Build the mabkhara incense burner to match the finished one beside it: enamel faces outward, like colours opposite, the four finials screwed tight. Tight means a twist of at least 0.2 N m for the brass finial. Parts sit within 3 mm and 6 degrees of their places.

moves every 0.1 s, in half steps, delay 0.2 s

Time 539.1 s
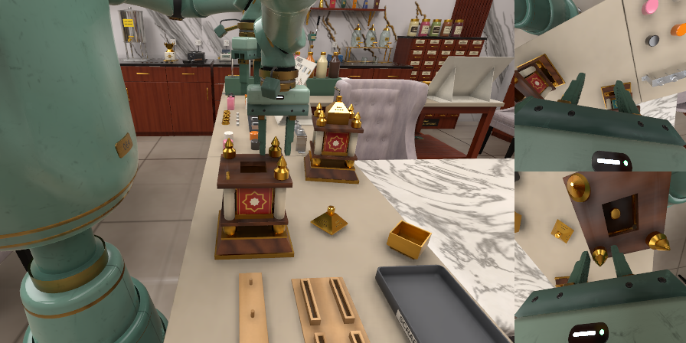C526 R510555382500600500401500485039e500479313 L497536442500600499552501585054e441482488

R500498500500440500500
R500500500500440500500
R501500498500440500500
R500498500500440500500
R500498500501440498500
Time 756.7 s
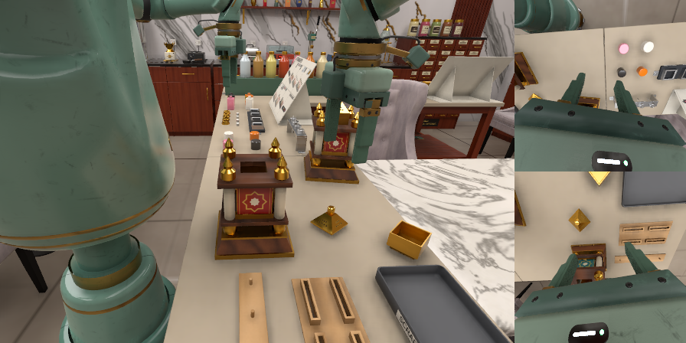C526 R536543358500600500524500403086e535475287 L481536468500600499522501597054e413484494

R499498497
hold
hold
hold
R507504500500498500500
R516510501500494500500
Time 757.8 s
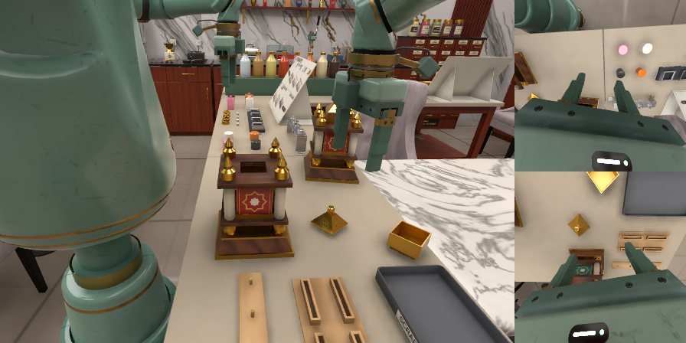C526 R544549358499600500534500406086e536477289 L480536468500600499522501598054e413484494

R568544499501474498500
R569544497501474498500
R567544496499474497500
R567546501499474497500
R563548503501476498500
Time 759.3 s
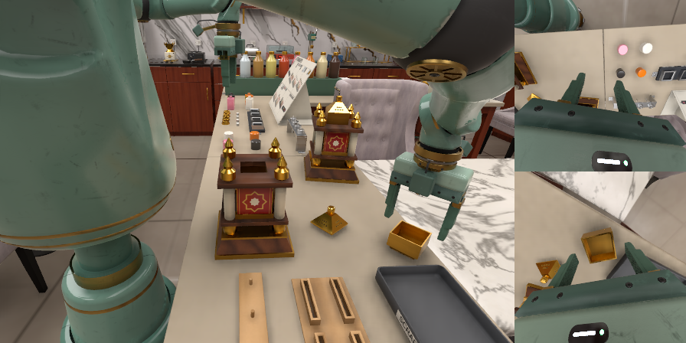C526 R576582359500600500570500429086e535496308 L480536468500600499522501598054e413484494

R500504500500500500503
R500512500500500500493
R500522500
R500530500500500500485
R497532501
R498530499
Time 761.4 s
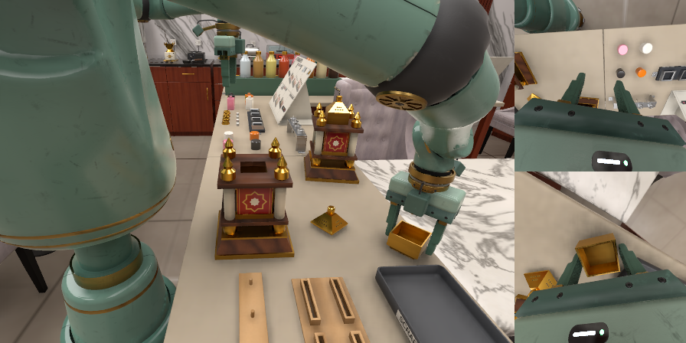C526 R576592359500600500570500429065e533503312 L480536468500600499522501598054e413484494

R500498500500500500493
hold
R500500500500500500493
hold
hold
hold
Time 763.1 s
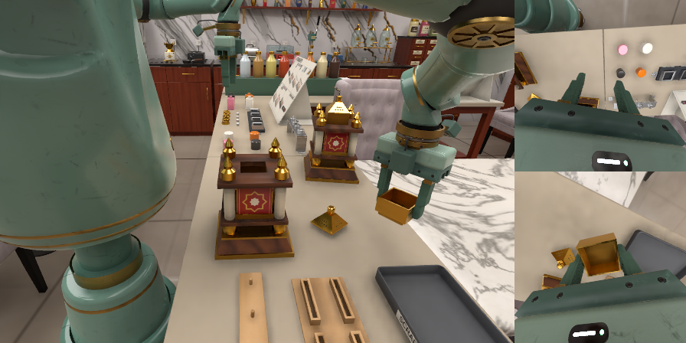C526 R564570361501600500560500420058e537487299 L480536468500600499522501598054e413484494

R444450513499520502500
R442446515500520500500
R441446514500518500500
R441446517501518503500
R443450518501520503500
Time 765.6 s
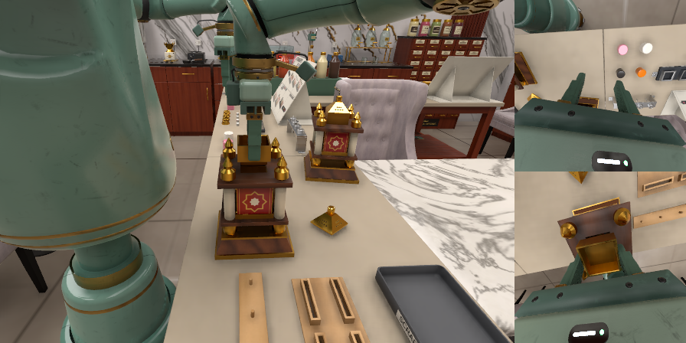C526 R500549370500600500506500400058e537484309 L480536468500600499522501598054e413484494

R498500499
R498506499
R498510499
R498510499
R498508499
R498508499
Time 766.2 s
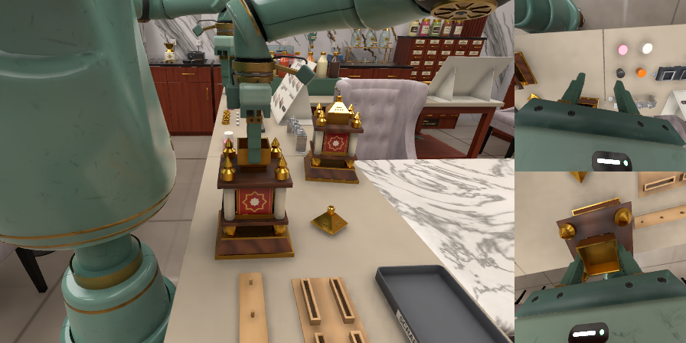C526 R499551370500600500506500400058e537486309 L480536468500600499522501598054e413484494

R500508500500502500500
R500506500
R500506500
R499506497
R499504497
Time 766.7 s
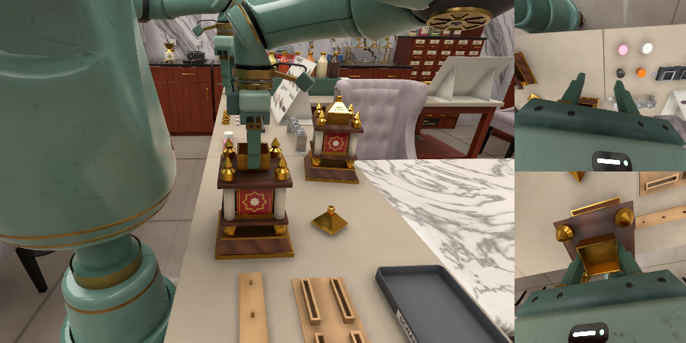C526 R499554370500600500505500400058e537487309 L480536468500600499522501598054e413484494

R499502497
R499502497
R499504497
R501504498
R500502500
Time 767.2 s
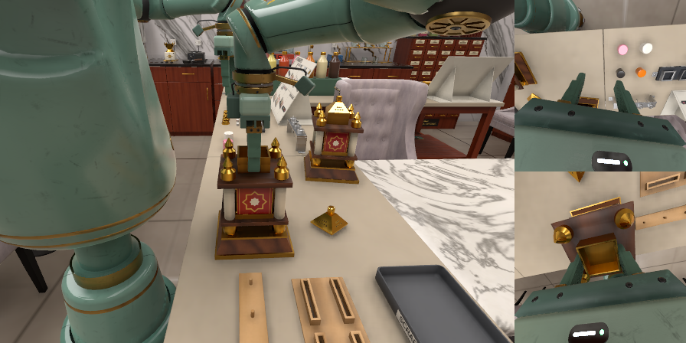C526 R499555370500600501506501400058e537488309 L480536468500600499522501598054e413484494

R498498499
hold
hold
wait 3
R498500499500500500517
hold
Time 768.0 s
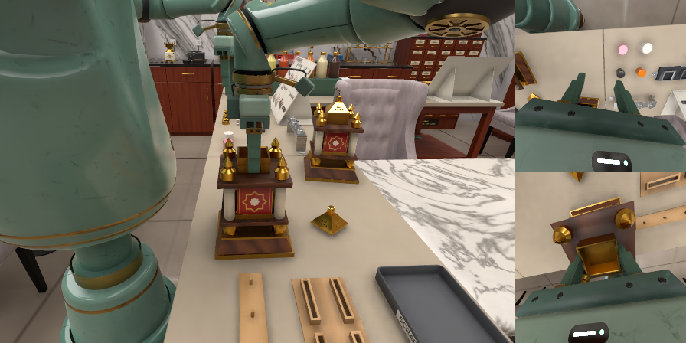C526 R499555370500600500505500400058e537488309 L480536468500600499522501598054e413484494

hold
hold
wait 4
R501488498
R501476498
R500460500
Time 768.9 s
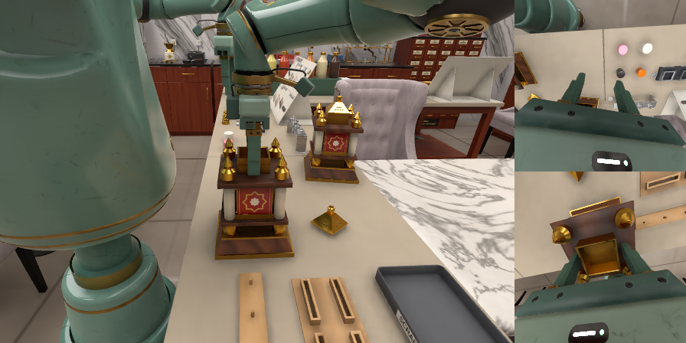C526 R499554370500600500505500400075e537487309 L480536468500600499522501598054e413484494

R503446499500500500503
R513442502500496500500
R527446506500490500493
R550472511500480500493
R569498514500472500493
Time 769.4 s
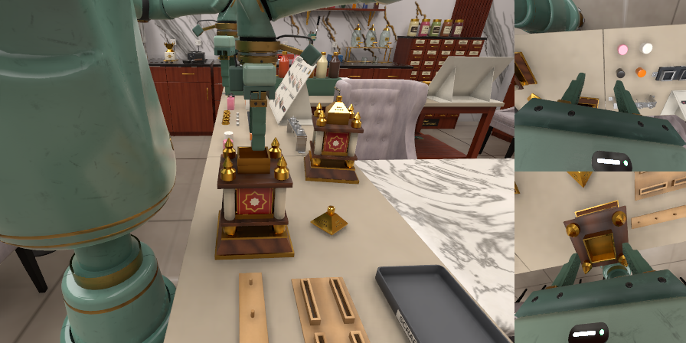C526 R503541370500600501509501400069e538478307 L480536468500600499522501598054e413484494

R579512514500470500500
R578520513500468500493
R573534512500468500500
R568548513501468498493
R563556513501466498500
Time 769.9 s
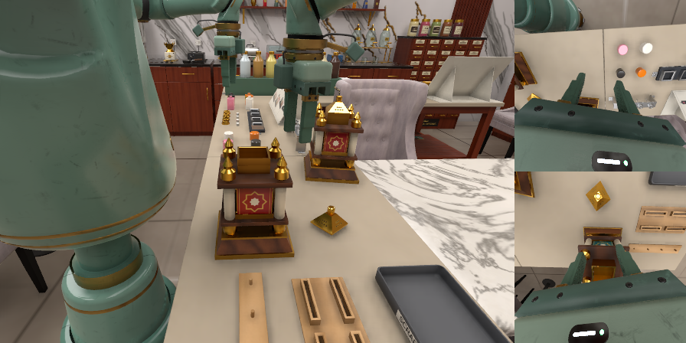C526 R523545374499600500537501407055e538477304 L480536468500600499522501598054e413484494

R556556510501466498493
R551560510501468498500
R547564509501472498500
R532574506501482498500
R515578503
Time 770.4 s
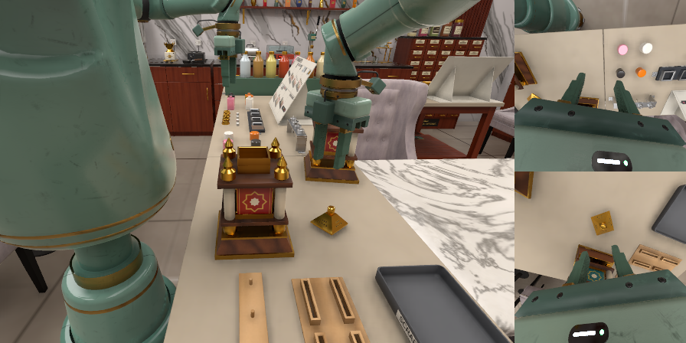C526 R539561377499600500564501423041e537484308 L480536468500600499522501598054e413484494

R506572499
R500560500501500498503
R498542499
R498524496501502498496
R498510496
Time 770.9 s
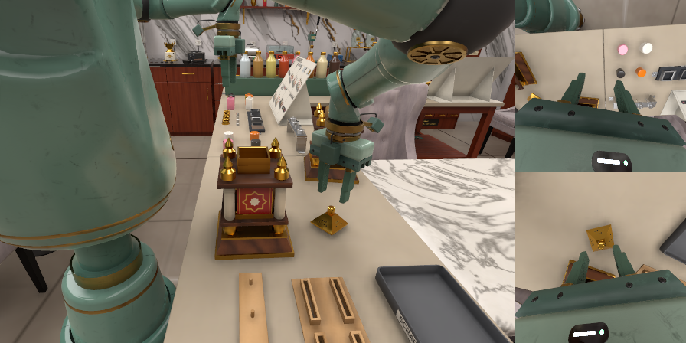C526 R541579378500600501566501425044e535494311 L480536468500600499522501598054e413484494

R498504499500500500500
hold
hold
hold
hold
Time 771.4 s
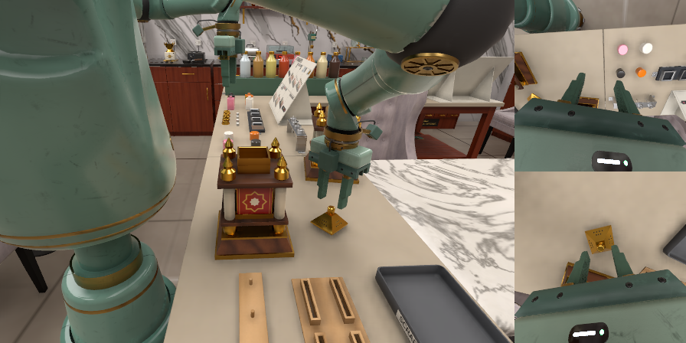C526 R541580377500600501566501424041e535495311 L480536468500600499522501598054e413484494

hold
R500502500500500500503
R500508500500500500494
R498514499500500500493
R499520497500500500496
R499522497
R499520497
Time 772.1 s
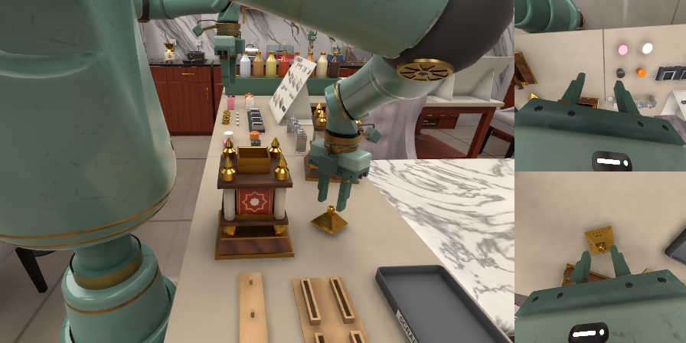C526 R541584377500600501566501424031e534497312 L480536468500600499522501598054e413484494

R499514497
R500508500
hold
R500500500498500499503
hold
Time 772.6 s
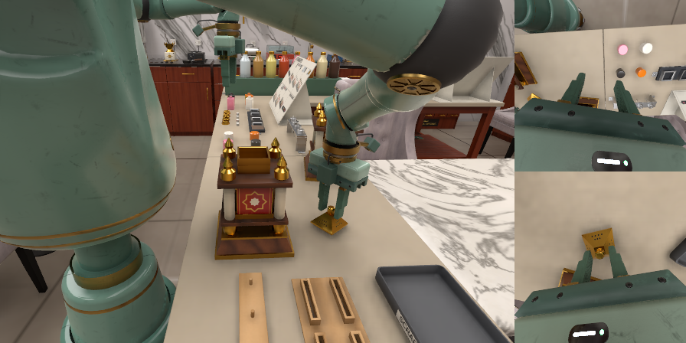C526 R541587377500600501566501424031e534499312 L480536468500600499522501598054e413484494

R500500500500500500495
hold
hold
hold
R500498500500500500493
hold
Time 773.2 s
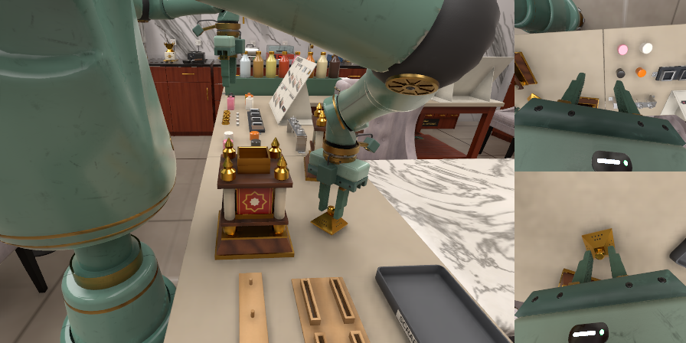C526 R541587377500600500566500425029e534499313 L480536468500600499522501598054e413484494

R500498500501500498493
hold
R498500499500500500494
hold
R498500499500500500494
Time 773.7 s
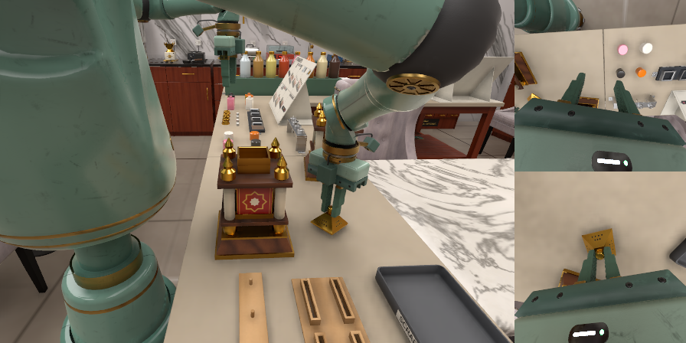C526 R541587377500600500566500425015e534499313 L480536468500600499522501598054e413484494

hold
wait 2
R500490500
R500476500
R501458498
R501442498
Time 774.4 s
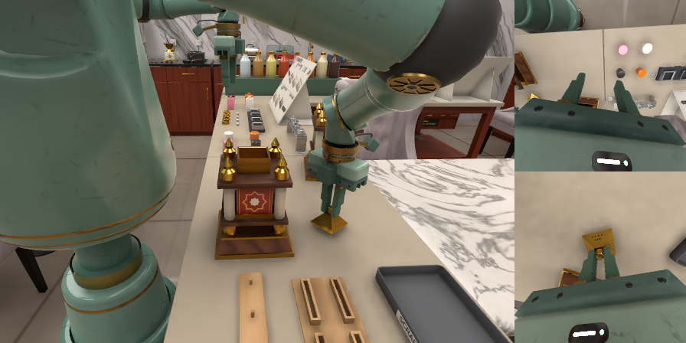C526 R541586377500600500566500425015e534498312 L480536468500600499522501598054e413484494

R499428497499502502500
R496422495499506502500
R493420496500512500500
R489422498500516500500
R487422498499516502500
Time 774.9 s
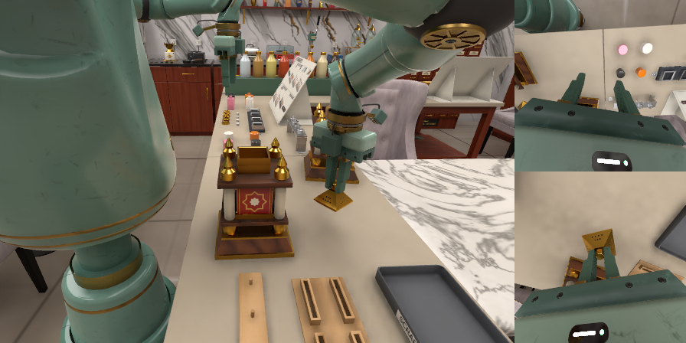C526 R541568376500600501563500422015e537486307 L480536468500600499522501598054e413484494

R487420498499518502500
R485420497500518500500
R482422498500518500500
R478426497499518502500
R472436496499518502500
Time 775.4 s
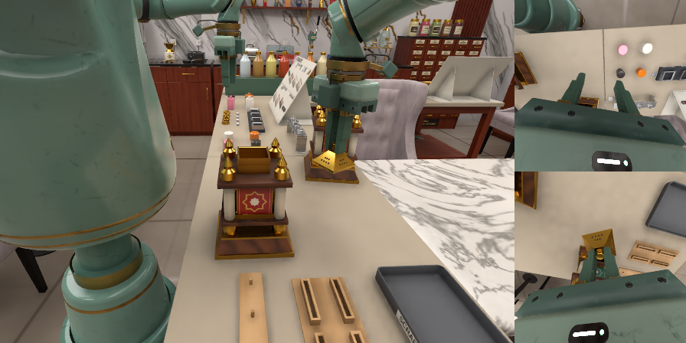C526 R537546376501600501549500413015e538475304 L480536468500600499522501598054e413484494

R457454493500518500500
R442474491500520500500
R434486488500522500500
R427492488499522502500
R424496488499522502500
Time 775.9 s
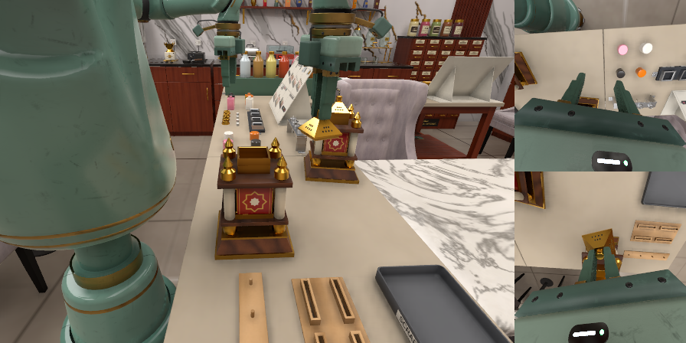C526 R526533374501600501532501405015e538470302 L480536468500600499522501598054e413484494

R422496487499522502500
R424496488499522502500
R428500489499520502500
R451514494500514500500
R473530494500508500500
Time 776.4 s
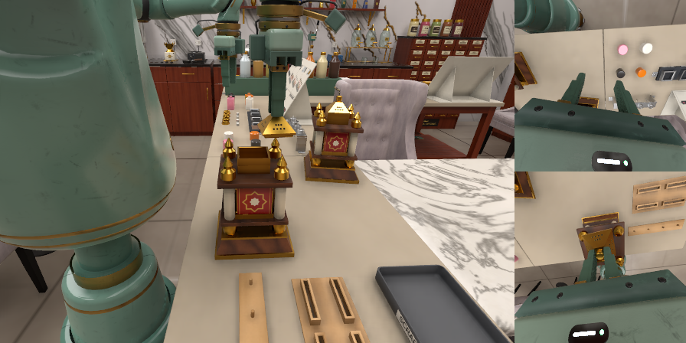C526 R505532370500600500511500401015e538472307 L480536468500600499522501598054e413484494

R488530497
R494520498
hold
R500502500
hold
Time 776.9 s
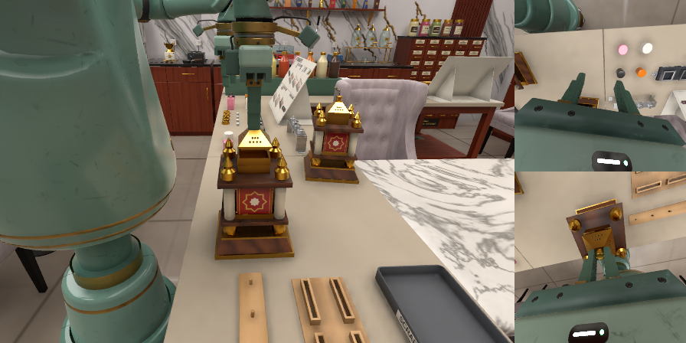C526 R499538369500600500506500400015e538477309 L480536468500600499522501598054e413484494

hold
hold
R498500499
R497504501
R497508501
R499508502
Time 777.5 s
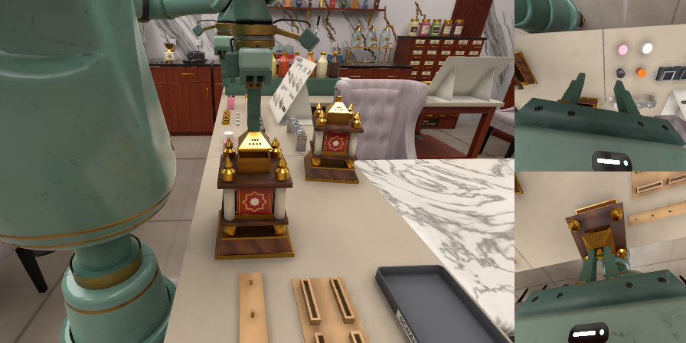C526 R499539370500600500506500400015e538477309 L480536468500600499522501598054e413484494

R499508502
R498508499
R497506498
R499504497
R499504497
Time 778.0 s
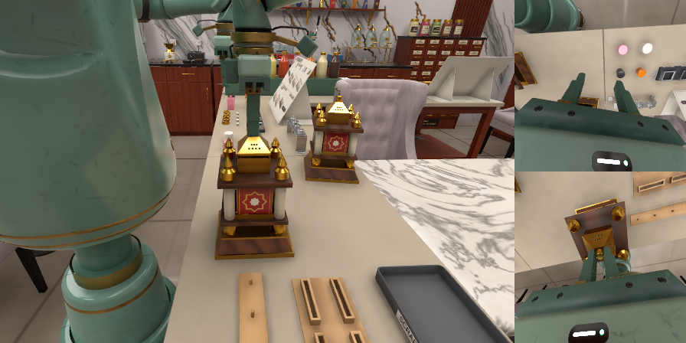C526 R499541370500600500506500400015e538479309 L480536468500600499522501598054e413484494

R498504499
hold
R500502500
R500504500
R500498500
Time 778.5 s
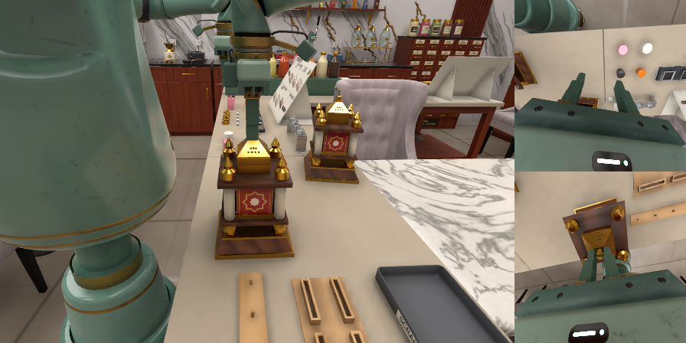C526 R499542370500600500506500400015e538480309 L480536468500600499522501598054e413484494

hold
hold
R498500499
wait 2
R500498500500500500526
R500500500
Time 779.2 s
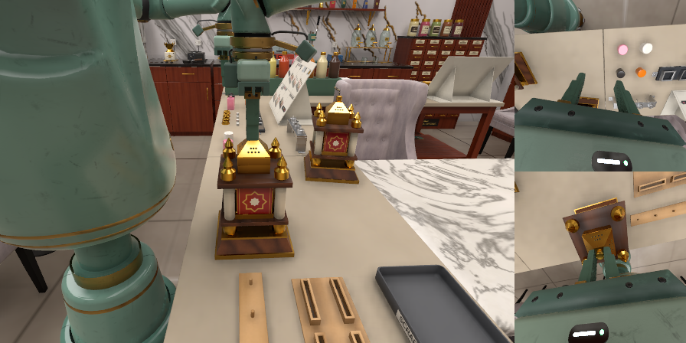C526 R499542370500600500506500400015e538480309 L480536468500600499522501598054e413484494

hold
hold
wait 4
R501488498500500500504
R501474498500500500507
R499458497
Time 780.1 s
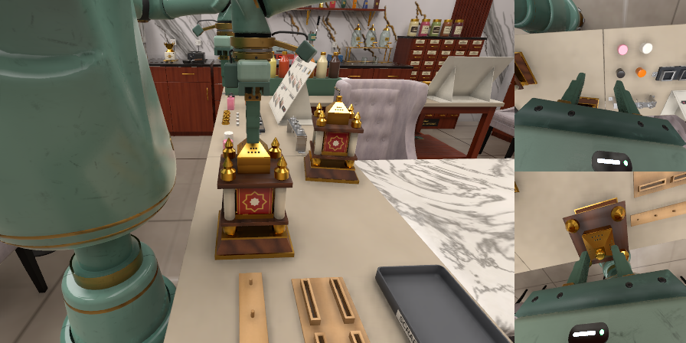C526 R499542370500600500506500400043e538479309 L480536468500600499522501598054e413484494

R500446493500500500505
R505446477500504500500
R513454458499508502505
R522468438499512502500
R525480425500514500504
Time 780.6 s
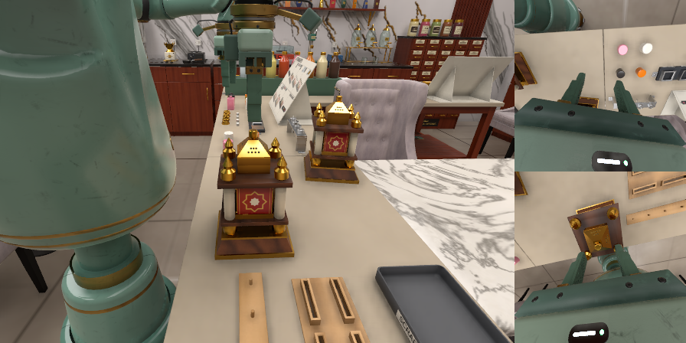C526 R500530366501600501504500400058e538471302 L480536468500600499522501598054e413484494

R527484422500514500500
R528482420500514500505
R529482416498514499500
R529482416497514501500
R527486429497514501500
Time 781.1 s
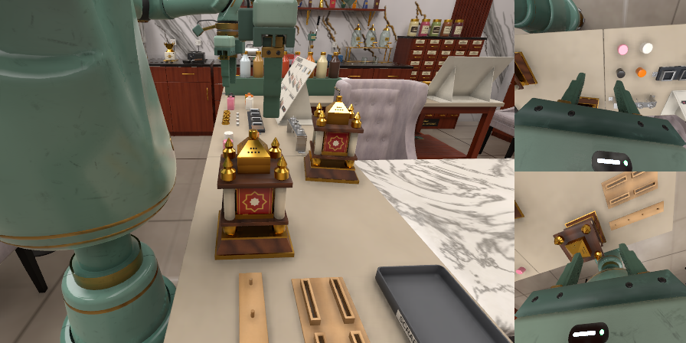C526 R508524345500600501490501400067e531469274 L480536468500600499522501598054e413484494

R523490443497512501503
R517494463
R510498480500504500500
R504500491
hold
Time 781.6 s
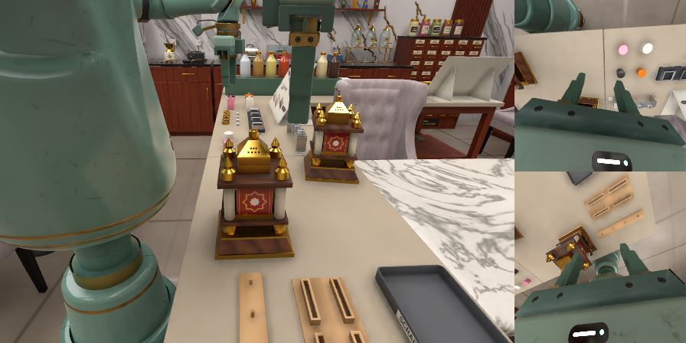C526 R514521330500600500481500402070e522469257 L480536468500600499522501598054e413484494

hold
hold
hold
hold
hold
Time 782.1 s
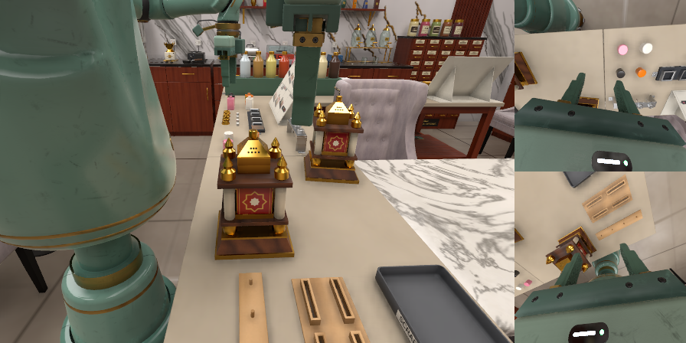C526 R514521329500600500480500402070e521469257 L480536468500600499522501598054e413484494

hold
hold
hold
hold
hold
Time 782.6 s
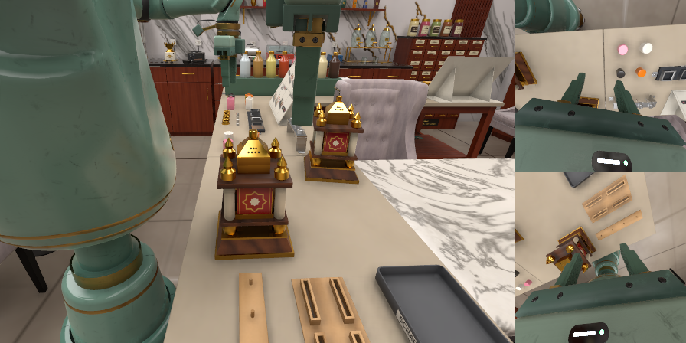C526 R514521329500600500480500402070e522469257 L480536468500600499522501598054e413484494

done
